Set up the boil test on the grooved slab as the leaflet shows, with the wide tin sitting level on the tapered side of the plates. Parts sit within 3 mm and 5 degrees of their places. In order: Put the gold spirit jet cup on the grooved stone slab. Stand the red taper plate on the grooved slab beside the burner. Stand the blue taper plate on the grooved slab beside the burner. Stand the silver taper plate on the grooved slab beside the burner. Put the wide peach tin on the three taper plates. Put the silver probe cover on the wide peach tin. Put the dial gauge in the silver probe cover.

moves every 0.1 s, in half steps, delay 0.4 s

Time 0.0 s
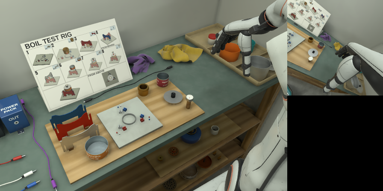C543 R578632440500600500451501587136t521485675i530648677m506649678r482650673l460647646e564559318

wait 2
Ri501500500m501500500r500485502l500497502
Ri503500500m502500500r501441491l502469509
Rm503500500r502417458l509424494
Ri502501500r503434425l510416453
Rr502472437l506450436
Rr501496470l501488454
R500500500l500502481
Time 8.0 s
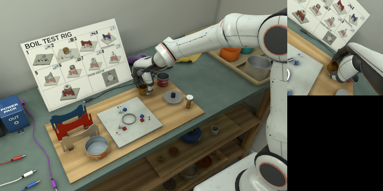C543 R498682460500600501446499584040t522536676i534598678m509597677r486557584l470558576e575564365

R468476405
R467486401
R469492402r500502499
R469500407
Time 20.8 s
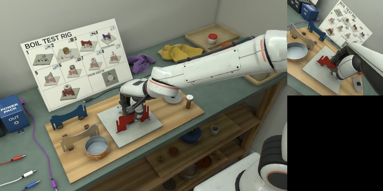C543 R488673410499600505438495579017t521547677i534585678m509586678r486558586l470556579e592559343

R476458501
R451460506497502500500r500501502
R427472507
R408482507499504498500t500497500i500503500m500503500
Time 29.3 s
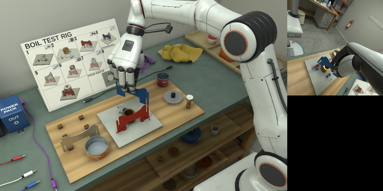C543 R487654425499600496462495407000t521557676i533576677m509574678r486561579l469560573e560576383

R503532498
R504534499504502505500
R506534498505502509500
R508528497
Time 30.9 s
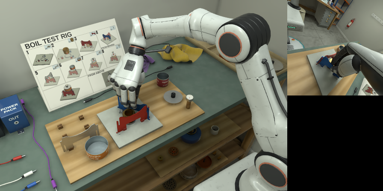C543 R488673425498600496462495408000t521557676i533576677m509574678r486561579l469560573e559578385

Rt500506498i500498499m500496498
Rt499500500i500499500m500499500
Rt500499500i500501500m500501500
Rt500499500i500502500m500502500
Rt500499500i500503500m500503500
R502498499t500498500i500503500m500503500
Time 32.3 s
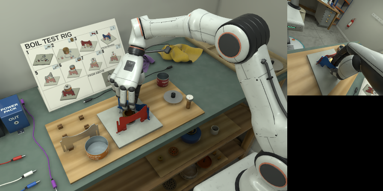C543 R487673425498600496462495408018t521547677i533586679m509586678r486558588l469556580e559578385

R495460494500508500500r500500503l501500502
R482460484500526500500
R469466474500544497500l501499502
R456476464500560497500
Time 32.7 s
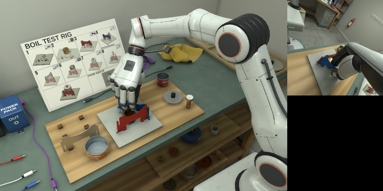C543 R487670425498600496462496408018t521547677i533586679m509586678r486557592l469556582e559577385

R449484459502570499500t500498500i500502500m500502500
R448486457503576500500
R448488457502574503500
R450490460502570503500
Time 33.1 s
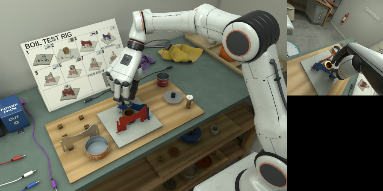C543 R480664420500600496435497424018t521547677i533586679m509586678r486557594l470555584e563572377

R456492464504564502500t501497500i500503500m500503500
R462494469505554503500
R468496472504548502500
R470496472503544500500t500499500
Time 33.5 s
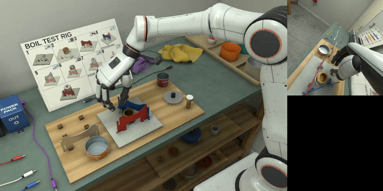C543 R470662412500600497407499463021t521545677i533588679m509588678r486557594l470555585e571564363

R472496474502540503500
R475496479502534503500
R478496482503532500500
R477500480503532500500
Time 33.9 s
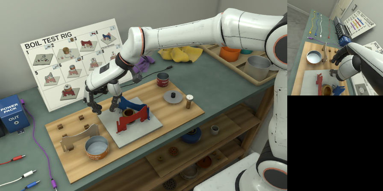C543 R461662406500600498400500504027t521542677i533591679m509591678r486557594l470555585e574562355

R475500479503532500500
R478500479502532499500
R477500480502532499500
R477500480502530499500
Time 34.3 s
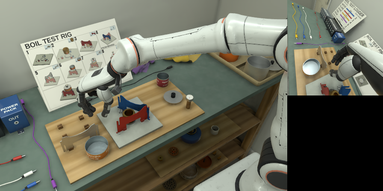C543 R455661401500600499405500531027t521542677i533591679m509591678r486557594l470555585e574561352

R477500480502532499500
R474502477503538498500
R466504473503546498500
R467506475503544498500
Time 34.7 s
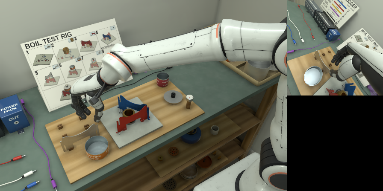C543 R450661397500600499416500554027t521542677i533591679m509591678r486557594l470555585e571562350

R477510480502532499500
R488510489502518499500
hold
hold
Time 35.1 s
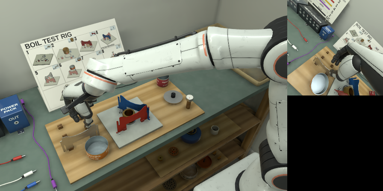C543 R443662392500600500436500577027t521542677i533591679m509591678r486557594l470555585e562565349

hold
hold
R502512499
R503528498500500503500
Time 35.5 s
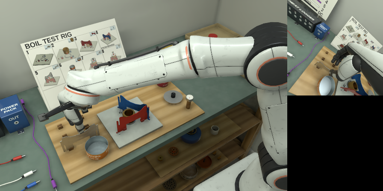C543 R440664390501600501446500584027t521542677i533591679m509591678r486557594l470555585e558566348

R503540498
R503542498t500503500i500495500m500496500
R503534498t500505500i500493500m500494500
R504522499t500505500i500493499m500494499
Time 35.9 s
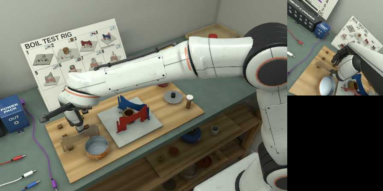C543 R440667390501600501446500584027t521542677i533591679m509591678r486557594l470555585e557566348

R503508500t500505500i500493499m500494499
R503502500t500505500i500494500m500494500
Rt500505500m500495500
Rt500505500i500495500m500495500
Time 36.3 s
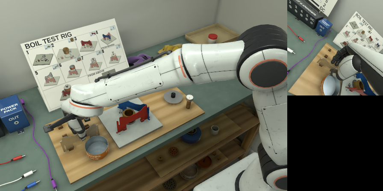C543 R440675389500600500446500584015t522547677i533583678m509585678r486557594l470555585e555568349

Rt500505500i500494500m500495500
Rt500505500m500495500
Rt500501500i500498500m500499500
Rt500506498i499497499m500499499r500500499l500500499
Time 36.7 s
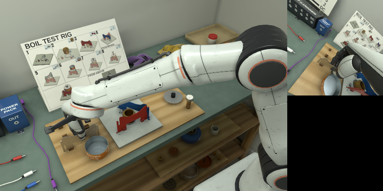C543 R440675389500600500446500584004t522552677i533578678m509578678r486557594l470555585e555568349

R502496499t501511496i499494497m499496497r500500496l500500496
R502484499t501514495i498493497m499494497l501501496
R505466503500498500500r500500496l501501496
R521450517501482502500t501513496i498492497r500500496l501501496
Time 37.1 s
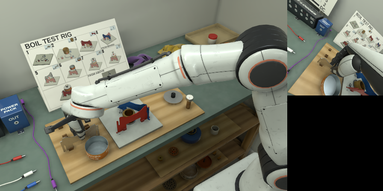C543 R440675389500600501446500584000t522554677i534575679m509575678r486557594l470555584e555568349

R539446530500466503500i498491497r500500496
R549452535500462503500m500494497r500501496l500501497
R547460534500464503500i498492497r500501496l500501497
R545464534498464501500
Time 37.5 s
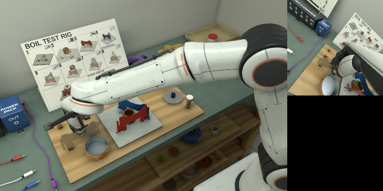C543 R442669391500600501441499581000t522556676i534575678m508575678r486557588l470556579e560566349

R540468532500466500500r499501496l500501497
R536472530501468502500
R538474529500470503500
R538474529498472501500r500502499l500501499
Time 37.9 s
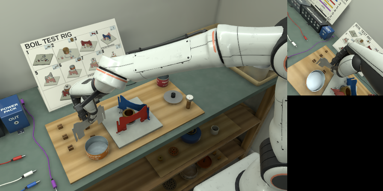C543 R453659399499600501419498558000t522556676i534574678m509575678r486558583l470558575e573561349

R536476530500470500500
R536478530500470500500
R538476529498470501500r499502499
R541476529498468501500
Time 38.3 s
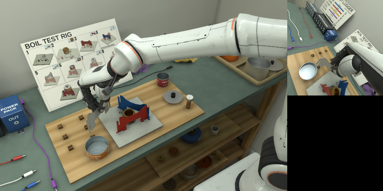C543 R460655405498600501408497540000t522556676i534574678m509575678r486559580l469559573e580560349

R545478534500462503500
R545484534500462503500
R533496525500474500500
R520506515499484498500
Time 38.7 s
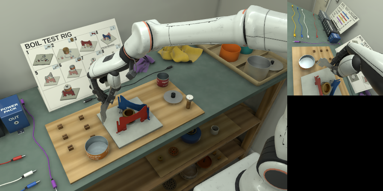C543 R469649412496600501401496513000t522556676i534574678m509575678r485561579l469560572e583560350

R509508505
hold
hold
hold
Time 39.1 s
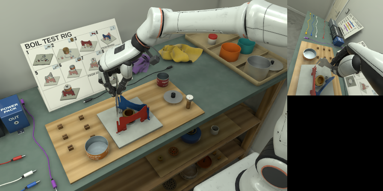C543 R474649416495600501400495496000t522556676i534574678m509575678r485561579l469560572e582560354

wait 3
R502504499500504500500
R502512499501508502500
R502518499501506502500
R504522499
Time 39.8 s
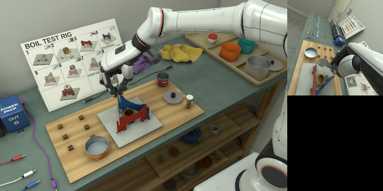C543 R474649417496600500400496495000t522556676i534574678m509575678r485561579l469560572e581560354

R503524500
R503526500
R503530500
R501532502
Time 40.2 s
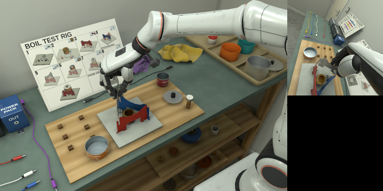C543 R474653417495600501400495499000t522556676i534574678m509575678r485561579l469560572e581560354

R503534500
R502534499
R503534498506500501500
R503534498508500501500
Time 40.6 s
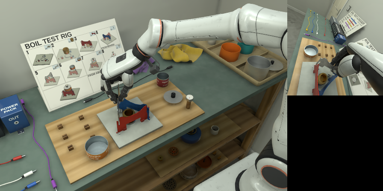C543 R474659417495600501400495499000t522556676i534574678m509575678r485561579l469560572e580561356

R503530495506500501500
R503522498
R502512496
R502504496
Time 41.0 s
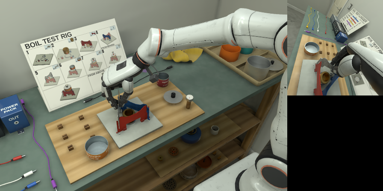C543 R474668417495600504400495499000t522556676i534574678m509575678r485561579l469560572e578561357

R503502498498500501500
R501504502496500501500
R501504504494500499500
R504504505
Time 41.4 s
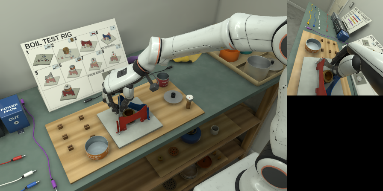C543 R474672416495600505400495499000t522556676i534574678m509575678r485561579l469560572e577561357

hold
R503502500498500501500
hold
hold
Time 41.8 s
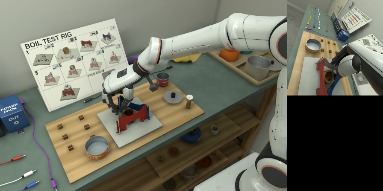C543 R474673417495600502400495499000t521556676i533574678m509575678r485561579l469560572e576562359

R503504500t502510497i499494498m500496498
Rt501503499i500498499m500499499
Rt500499500i500501500m500501500
Rt500499500i499501500m500501500
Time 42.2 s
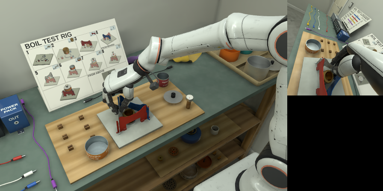C543 R474673417494600501400494499000t522556676i534574678m509575677r485561579l469560572e576562359

Rt500499500i499502500m500502500
Rt500498500i500502500m500502500
Rt500494500i500507500m500506500r500499502l500499502
Rt500490500i500510500m500508500
Rt500490500r500497508l501497507
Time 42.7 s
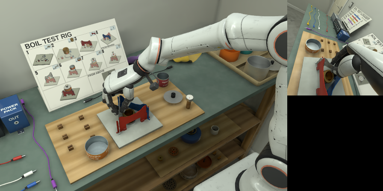C543 R474673417495600501400495499001t522554677i533575678m509577678r485561579l469560572e576562360

Rt500495500r500498505l501499504
R503494500t500501500r501496506l501498507
R503480500t500503500m500501500r500498505l501499506
R500464497t500503500l501498504
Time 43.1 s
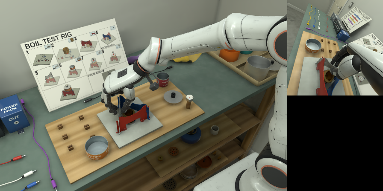C543 R474674417495600501400495499020t521544677i533586678m509585677r486558585l469557577e576562360

R497450487502496499500r500500503l501500502
R493446478500490497500t500498500i500503500m500503500r500501502
R488458472499486498500t500494500i500506500m500506500r500501502l500500501
R484476467499484498500t500498500i500502500m500503501
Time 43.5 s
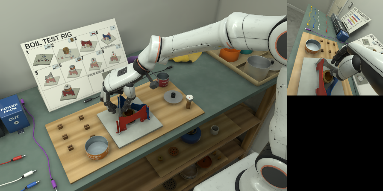C543 R474670417495600501400495499019t521546677i533586678m509586677r486556591l470555583e577562358

R484486467499486498500t500494500i500506500m500506501
R485490468499486498500t500498500i500502500m500502500
R487492467500486500500t500493500i500507500m500507500
R487494467500486500500t500498500i500501500m500501500
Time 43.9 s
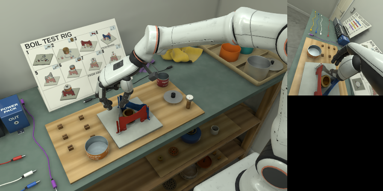C543 R471661411496600501401496489027t521542677i533590678m509591678r486557593l469555584e578561356

R487496467499484498500t500494500i500506500m500506500
R485498468499486498500t500498500i500502500m500501500
R485502468499486498500t500493500i500507500m500507500
R487502467499486498500t500498500i500502500m500502500
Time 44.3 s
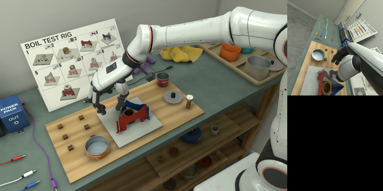C543 R467660403497600501403497477037t521537677i533596678m509596678r486557593l469555584e577561356

R487504467498486501500t500494500i500506500m500506500
R484506467500484500500t500490500i500510500m500510500
R482514461499482498500t500485500i500515500m500515500
R478524453499480498500t500483500i500516500m500516500
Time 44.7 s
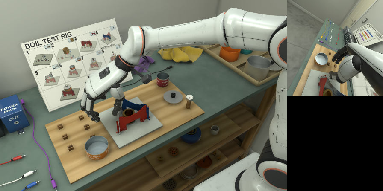C543 R464660397499600500405499468048t521532677i533601678m509602678r486557593l469555585e574562356

R479542451499478498500t500483500i500516500m500516500
R481554454499480498500t500486500i500513500m499513500
R489550470500488500500
R497536487498496501500
